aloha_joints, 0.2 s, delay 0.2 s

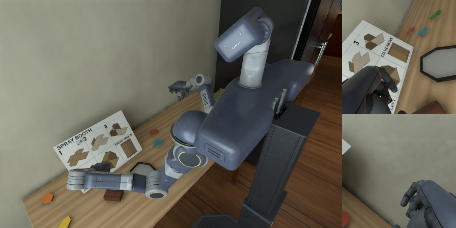R joints -32 32 47 112 2 -81 -29, 557 -197 322, 37 5 -93, 92 13 38, 21, tips 17 21 106, 17 72 107, 6 44 74, -10 40 66, -22 39 59. L joints 28 33 21 72 33 -105 -86, 482 379 156, 7 -8 -99, -64 76 -11, 21, tips 17 -22 107, 17 -72 108, 7 -43 74, -10 -40 66, -22 -39 59. Torso joints 741. Base. Camera -175 531 946, 59 -55 -59, -71 -70 -7
[0.490, 0.583, 0.360, 1.265, 0.581, -1.840, -1.508, 0.22, 0.017, -0.022, 0.107, 0.017, -0.072, 0.108, 0.007, -0.043, 0.074, -0.010, -0.040, 0.066, -0.022, -0.039, 0.059, -0.561, 0.566, 0.813, 1.963, 0.041, -1.415, -0.504, 0.22, 0.017, 0.021, 0.106, 0.017, 0.072, 0.107, 0.006, 0.044, 0.074, -0.010, 0.040, 0.066, -0.022, 0.039, 0.059, 0.741, 0.000, 0.000, 0.000]

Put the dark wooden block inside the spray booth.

[0.500, 0.566, 0.335, 1.094, 0.560, -1.713, -1.631, 0.23, 0.017, -0.021, 0.107, 0.017, -0.073, 0.107, 0.007, -0.043, 0.073, -0.010, -0.040, 0.066, -0.021, -0.039, 0.059, -0.562, 0.566, 0.812, 1.964, 0.040, -1.415, -0.503, 0.22, 0.017, 0.021, 0.106, 0.017, 0.072, 0.107, 0.006, 0.044, 0.074, -0.010, 0.040, 0.066, -0.021, 0.039, 0.059, 0.741, 0.000, 0.000, 0.000]
